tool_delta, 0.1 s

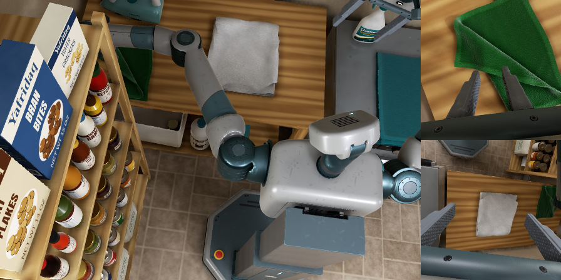R 460 948 714, -31 95 4, -94 -31 12, 128. L -327 1447 917, 9 96 27, 95 -1 -31, 40. Camera 2403, 5 93 36, 100 -5 0

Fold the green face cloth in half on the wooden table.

R500500500 L522454502504509475500
